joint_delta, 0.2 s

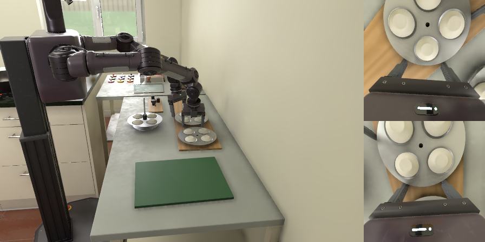R joints 93 15 -124 55 -53 25 68, 639 -124 875, 7 18 -98, 94 -33 0, 90. L joints 92 7 -122 54 -53 22 80, 631 49 876, 8 -17 -98, -91 -42 0, 89. Torso joints 757. Base. Camera 112 -1256 1474, 34 84 -42, 93 -37 1

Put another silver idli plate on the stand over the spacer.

R500496503501498498504500 L498494501496499500502499 B500500500
